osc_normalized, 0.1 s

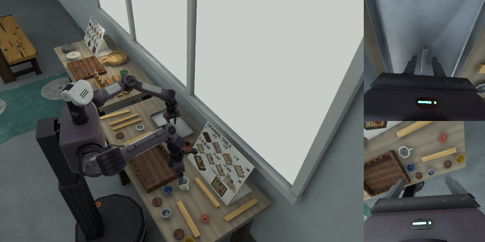R 463 -296 315, 0 0 -100, 0 -100 0, 110. L 594 352 19, 0 0 -100, -96 -27 0, 40. Base. Camera 266 -1087 1440, 20 70 -69, 96 -28 -1

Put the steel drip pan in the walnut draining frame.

[0.000, 0.000, 0.000, 0.000, 0.000, 0.000, -1.00, 0.000, 0.000, 0.000, 0.000, 0.000, 0.000, 1.00, 0.000, 0.000, 0.000]
